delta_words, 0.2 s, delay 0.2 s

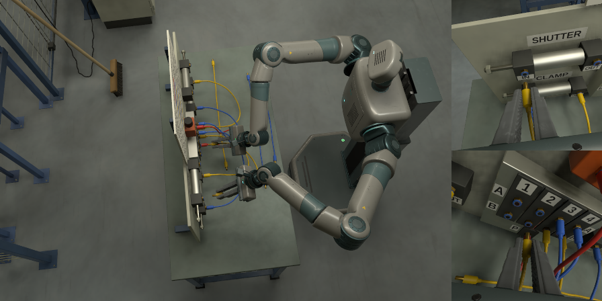R -114 1711 733, -74 65 18, -10 -37 92, 14. L -81 1554 448, -71 70 -9, -12 0 99, 14. Base. Camera 2715, -4 93 38, 100 4 0

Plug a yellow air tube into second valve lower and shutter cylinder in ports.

R left 17 down 25 away 8 tipaway 0 close 14 L left 15 down 26 near 3 tipaway 0 close 14 B500500500
